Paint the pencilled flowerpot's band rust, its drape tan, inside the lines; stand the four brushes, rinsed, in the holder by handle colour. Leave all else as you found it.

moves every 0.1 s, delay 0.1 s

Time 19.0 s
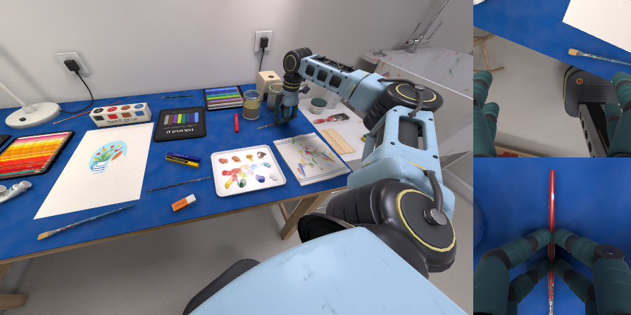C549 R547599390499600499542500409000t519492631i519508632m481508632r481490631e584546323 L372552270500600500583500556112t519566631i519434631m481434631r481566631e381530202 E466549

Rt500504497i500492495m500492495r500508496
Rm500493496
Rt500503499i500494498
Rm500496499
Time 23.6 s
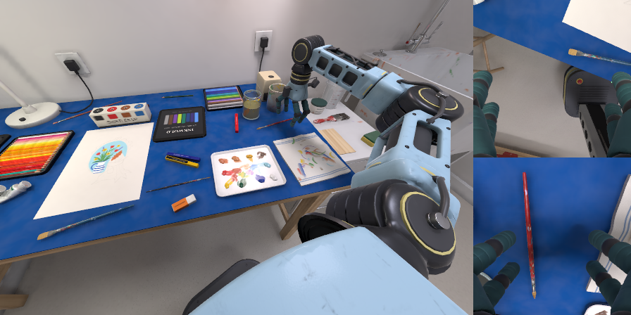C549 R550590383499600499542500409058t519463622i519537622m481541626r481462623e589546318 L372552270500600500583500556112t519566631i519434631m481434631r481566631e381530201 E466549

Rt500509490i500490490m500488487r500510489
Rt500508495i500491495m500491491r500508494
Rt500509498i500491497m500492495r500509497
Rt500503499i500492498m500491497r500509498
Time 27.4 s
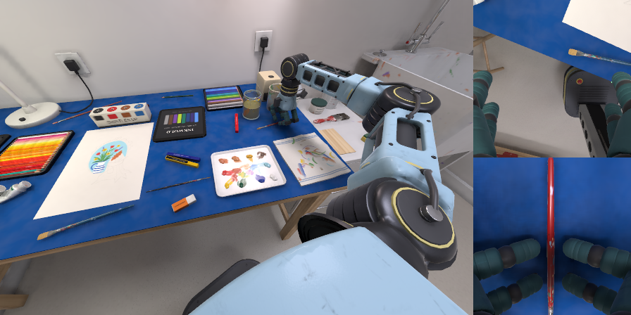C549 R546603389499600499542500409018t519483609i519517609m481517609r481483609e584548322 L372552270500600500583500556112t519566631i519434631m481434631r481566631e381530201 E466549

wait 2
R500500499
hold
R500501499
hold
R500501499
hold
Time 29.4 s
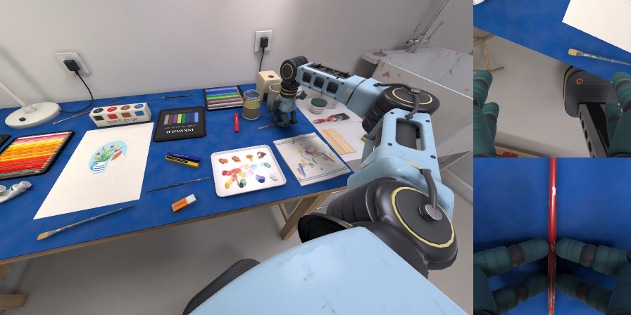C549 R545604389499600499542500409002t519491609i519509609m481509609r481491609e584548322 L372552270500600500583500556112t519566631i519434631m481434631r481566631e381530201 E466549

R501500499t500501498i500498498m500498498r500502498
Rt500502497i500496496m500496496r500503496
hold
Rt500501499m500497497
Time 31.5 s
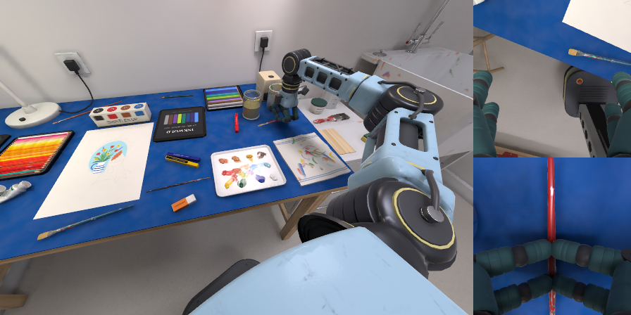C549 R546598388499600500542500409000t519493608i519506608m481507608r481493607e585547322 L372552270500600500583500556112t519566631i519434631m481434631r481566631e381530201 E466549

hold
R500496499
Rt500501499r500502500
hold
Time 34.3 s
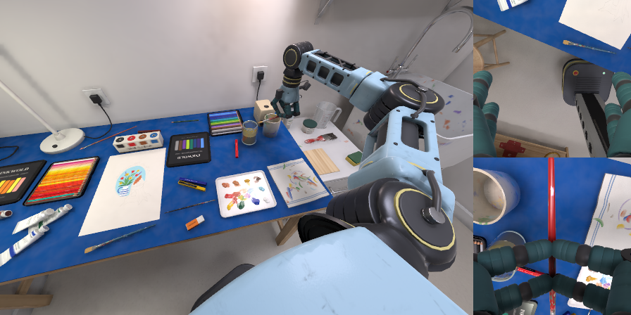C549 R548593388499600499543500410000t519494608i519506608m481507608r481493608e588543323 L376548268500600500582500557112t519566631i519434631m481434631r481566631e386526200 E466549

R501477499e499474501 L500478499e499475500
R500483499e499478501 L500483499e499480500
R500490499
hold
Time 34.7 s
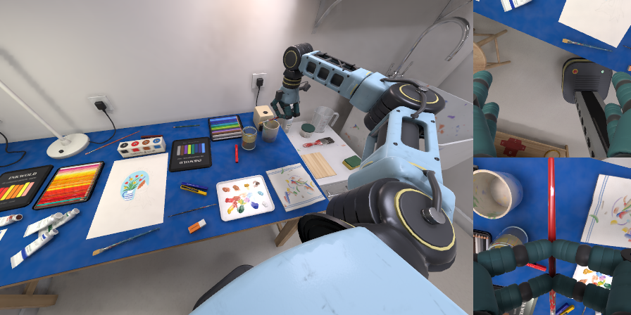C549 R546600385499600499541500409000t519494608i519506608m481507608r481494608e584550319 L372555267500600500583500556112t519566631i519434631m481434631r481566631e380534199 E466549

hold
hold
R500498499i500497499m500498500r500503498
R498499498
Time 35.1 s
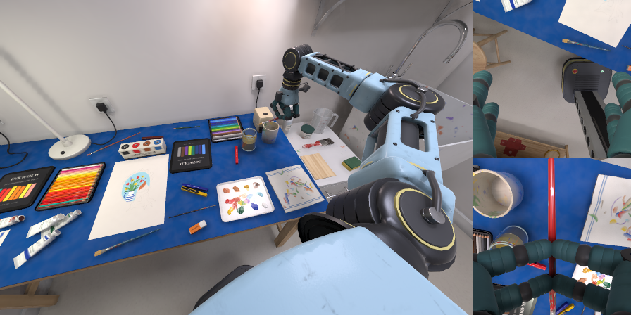C549 R549600386499600499542500409000t519494608i519506608m481507608r481494608e588550321 L376555267500600500582500557112t519566631i519434631m481434631r481566631e385534198 E466549

R493501498501501499500
R485504497501503498500m500497498
R477508495502504497500
R469511493502506496500e486505510
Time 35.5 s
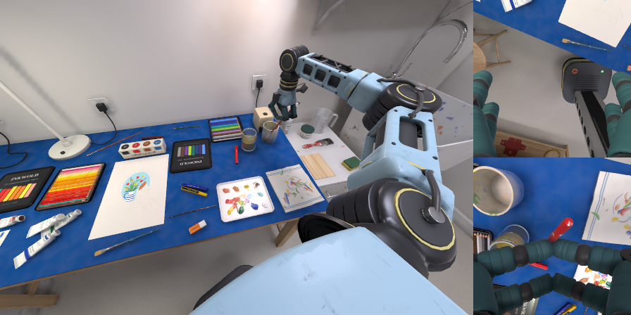C549 R545601386501600500540500408000t519494608i519507609m481506608r481494608e586550322 L376555267500600500582500557112t519566631i519434631m481434631r481566631e385534198 E466549

R462514489502507495500
R455517486502509494500e477510514
R449521481503510492500
R443524476503512490500e464515518 Le500500502
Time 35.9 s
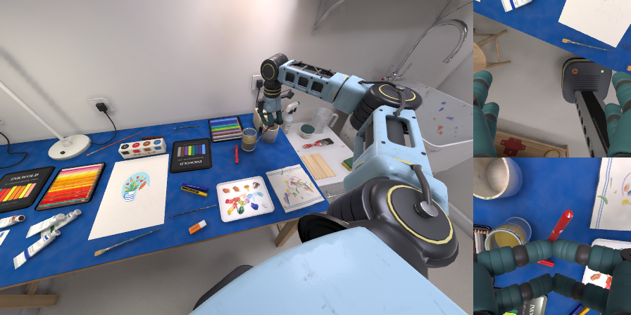C549 R531607382508600503531500405000t519494608i519507609m481506608r481494608e580553326 L376555267500600500582500557112t519566631i519434631m481434631r481566631e385534199 E466549

R438526469503514489500
R434528463503517488500e446523518
R434528457503520487500t500502500i500496497
R436526453502523485500e432528510
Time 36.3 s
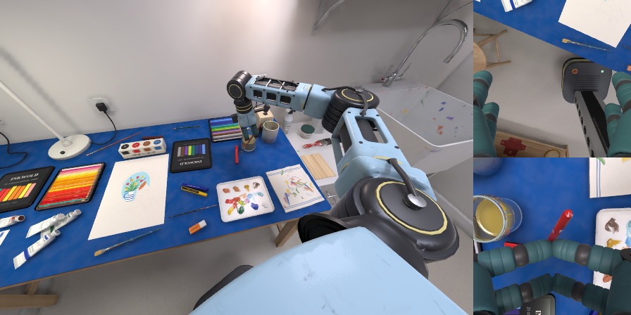C549 R510616371523597503513500401000t519494608i519506609m481506608r481494608e563559332 L376555267500600500582500557112t519566631i519434631m481434631r481566631e385534198 E466549

R439523449500526484500
R441520444498530483500
R443518440496536481500e418514490
R446513438494542480500e418502484
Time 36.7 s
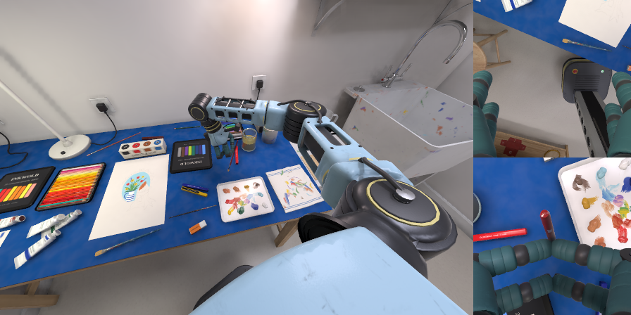C549 R490624353541591490479499402000t519494609i519506608m481506608r481494608e539567332 L376556266500600500582500557112t519566631i519434631m481434631r481566631e386534198 E466549

R450506438491550479500e425500478
R454499439487560480500t500502498m500497498r500503498e441505477
R460495444484566483500
R469492455483563487500e497526492
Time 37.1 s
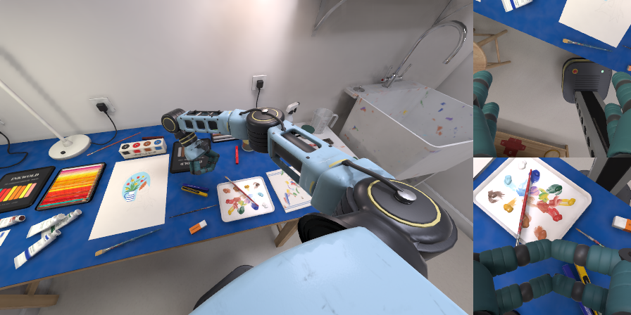C549 R473622334543576451425500434000t519495608i519505608m481506608r481495608e518565328 L375553270501600500582499557112t519566631i519434631m481434631r481566631e385531202 E466549

R480492468484553492500t500502499e518535498
R488492477485546496500e534542500
R490490481485548499500
R491488483484554501500e568544499
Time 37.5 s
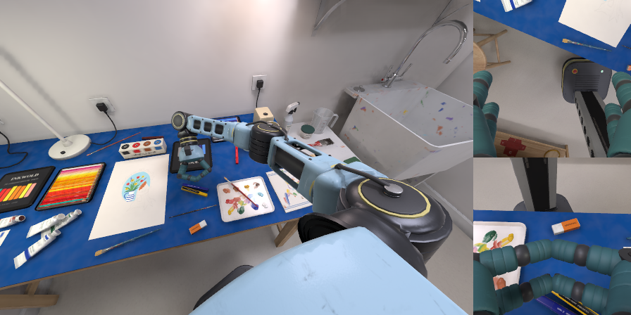C549 R466622320511563423401501486000t519495608i519505608m481506608r481495608e527581325 L376556266501600500582500557112t519566631i519434631m481434631r481566631e386534198 E466549

R494485486483557503500
R498484490482557505500e587539485
R501484494483555508500
R504485498485552510500e582527469
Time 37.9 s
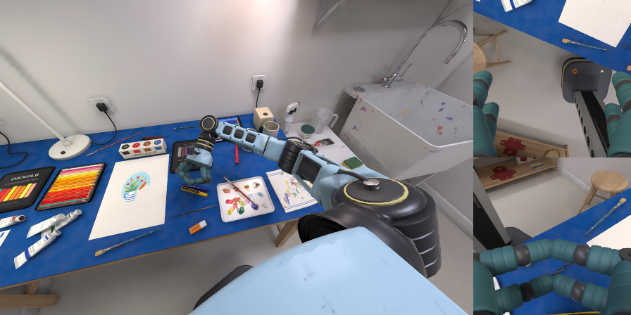C549 R462618315457547423412501548000t519495608i519505608m481506608r481495608e554594322 L376556266501600500582499557112t519566631i519434631m481434631r481566631e386534198 E466549

R507486501488547511500
R510488504490542512500e564514461
R513490507492537512500e554510460
R515492509494532512500e545509459
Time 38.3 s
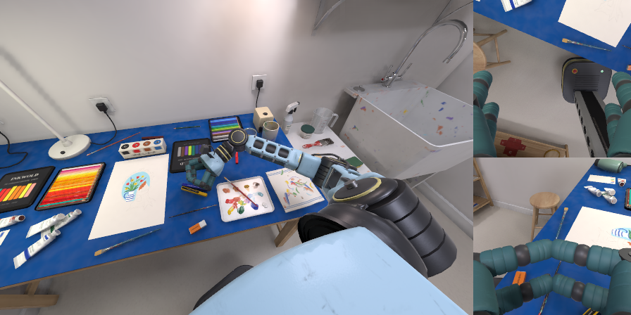C549 R463613317420531449447501585000t519495608i519505608m481506608r481495608e576599310 L376555267501600500582499557112t519566631i519434631m481434631r481566631e385534199 E466549

R517494511496529511500e538507460
R518496512498526510500e532507461
R520497512499524509500
R522498512499522509500e521509458
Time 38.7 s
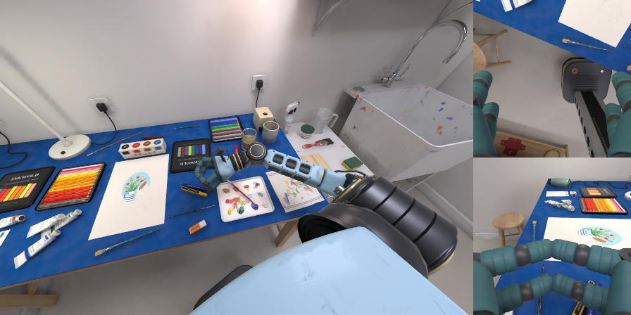C549 R468612321405519476476501597000t519495608i519505608m481506608r481495608e588601297 L376555267501600500582500557112t519566631i519434631m481434631r481566631e385534199 E466549

R523499513500520509500
R525501513500519509500
R526502513501518508500e507512453
R527503513501517507500
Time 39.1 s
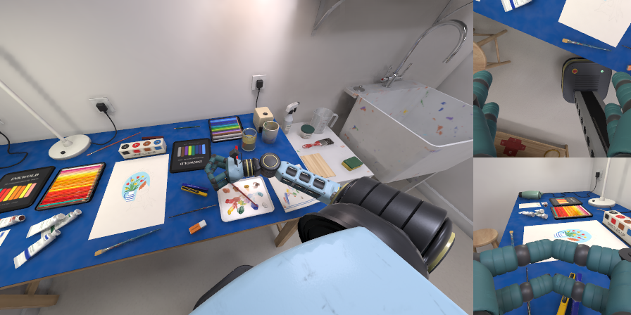C549 R476612326400509497497502600000t519495608i519505608m481506608r481495608e593604282 L376555267501600500582500557112t519566631i519434631m481434631r481566631e385534199 E466549

R527503512502515506500
R524503510502513505500e496509461
R520502508502510504500
R515501506502508503500
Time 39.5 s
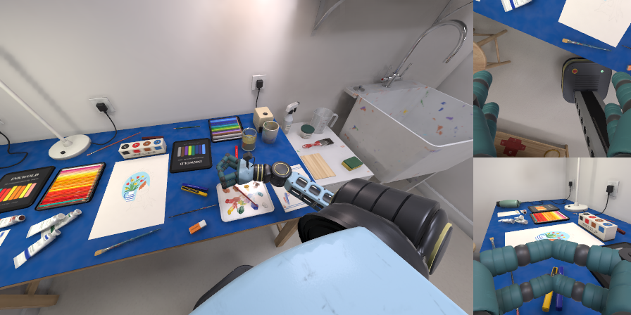C549 R484613330401503513513501599000t519495608i519505608m481506608r481495608e593607269 L376555267501600500582500557112t519566631i519434631m481434631r481566631e385534199 E466549

R511500504
R507500502501503501500
hold
hold
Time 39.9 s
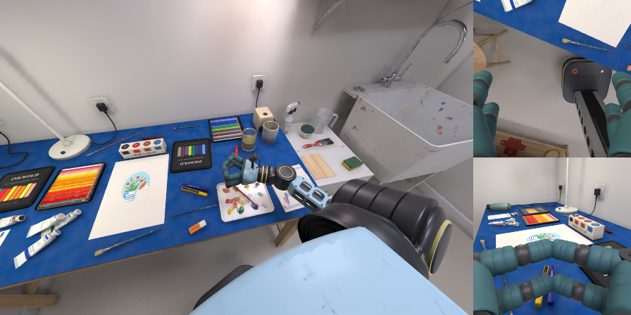C549 R487614332402501518518501598000t519495608i519505608m481506608r481495608e592608265 L376555267501600500582500557112t519566631i519434631m481434631r481566631e385534199 E466549

hold
Ri500497499r500503499
Rt500497506i500502506m500502506r500498506
Rt500482519i500520520m500519520r500480520
Rt500459523i500544524m500544524r500456524
Rt500448515i500555516m500555516r500445516
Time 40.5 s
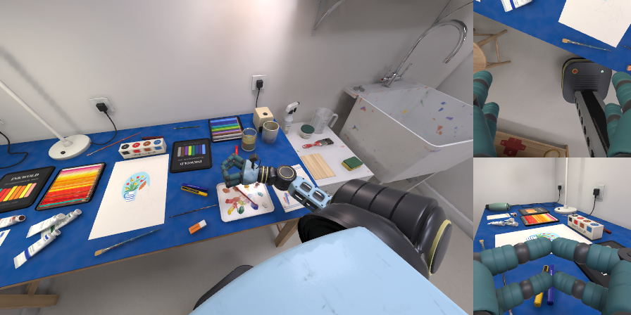C549 R487614332402501518518500598013t519485622i519514620m481514621r481486620e592608265 L376555267500600500582500557112t519566631i519434631m481434631r481566631e385534199 E466549

Rt500457504i500543505
Rr500476499
Ri500511498m500511498r500489498
hold
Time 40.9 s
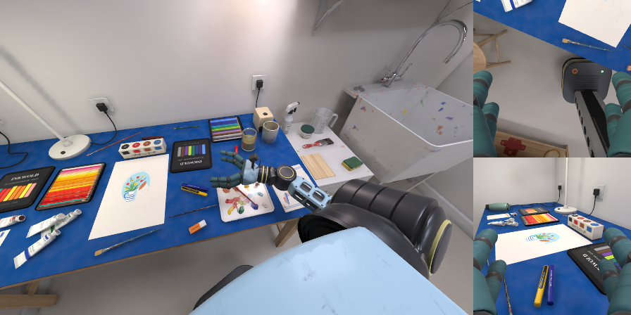C549 R487614332402501518518500598111t519435631i519562632m481562632r481437632e592608265 L376555267500600500582500557112t519566631i519434631m481434631r481566631e385534199 E466549

R500499499
R496499495504497499500
R486498483513489496500e495504511
R473498466528476492500
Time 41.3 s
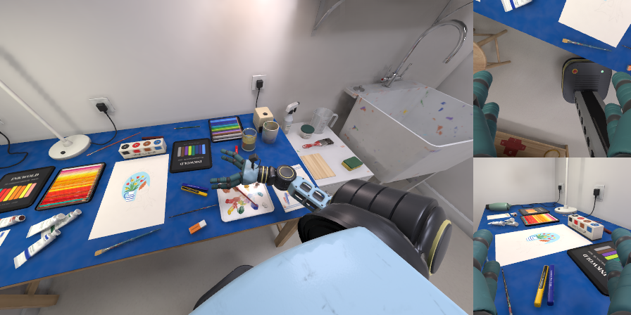C549 R486613331401502516516498599112t519434631i519566631m481566631r481434631e592608266 L376555267500600500582500557112t519566631i519434631m481434631r481566631e385534199 E466549

R464503448545462486500e488505540
R467516436562449480500e485502555
R484534438574438475500e482496565
R509550456581431470500e482488571
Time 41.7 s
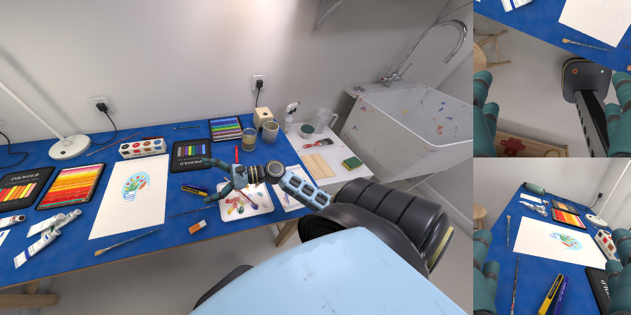C549 R475616313404520478471449581112t519434631i519566631m481566631r481434631e587610281 L376555267500600500582500557112t519566631i519434631m481434631r481566631e385534199 E466549

R535558488581429465500e483478572
R556553524576432460500e484471567
R568537551566441457500e487468559
R569517564554453458500
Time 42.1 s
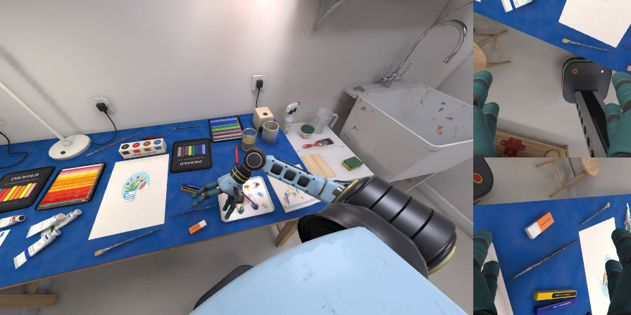C549 R487636309452581465422443475112t519434631i519566631m481566631r481434631e583602302 L376555267500600500582500557112t519566631i519434631m481434631r481566631e385534199 E466549

R560501560541466464500
R543493545527479473500
R525493526515489484500
hold
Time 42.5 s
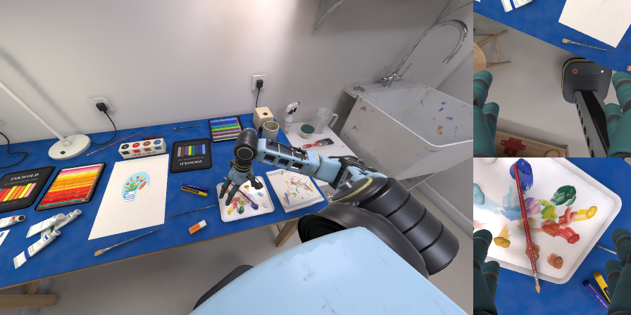C549 R506638328495600497428495431112t519434631i519566631m481566631r481434631e582593311 L376555267500600500582500557112t519566631i519434631m481434631r481566631e386534199 E466549

hold
hold
hold
hold
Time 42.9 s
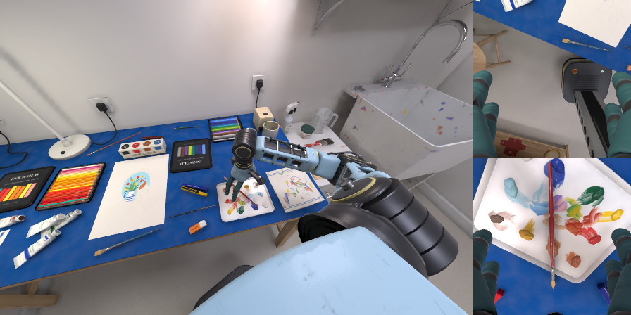C549 R508637330499600501430500429112t519434631i519566631m481566631r481434631e581593312 L376555267500600500582500557112t519566631i519434631m481434631r481566631e385534199 E466549

hold
R501500499
hold
hold
R501500500
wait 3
R501501499501499500500t500510500i500490500m500490500r500510500
R501502499501498500500t500512500i500488500m500488500r500512500
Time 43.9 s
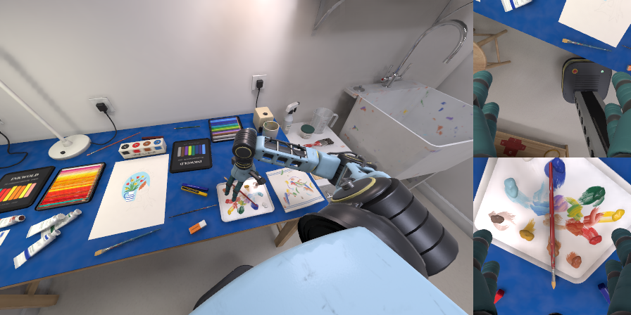C549 R508638330499600501430500429112t519434631i519565631m481566631r481434631e581593312 L376555267500600500582500557112t519566631i519434631m481434631r481566631e385534199 E466549

R501504499t500512500i500488500m500489500r500512500
R501506499t500511500i500489500m500490500r500511500
R502510498t500512500i500489500m500489500r500511500
R501514497t500512500i500489500m500489500r500511500
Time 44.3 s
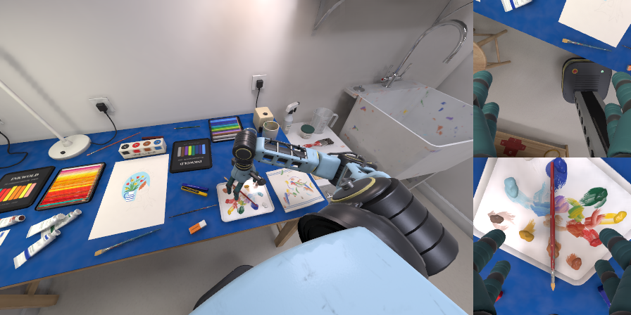C549 R508639330500600501431501428084t519450631i519551631m481552632r481449631e582593311 L376555267500600500582500557112t519566631i519434631m481434631r481566631e385534199 E466549

R501515497t500511500i500489500m500490500r500511500
R501515498t500512500i500489500m500490500r500511500
R502514498t500512500i500489500m500489500r500511500
R502514498t500512500i500488500m500489500r500512500
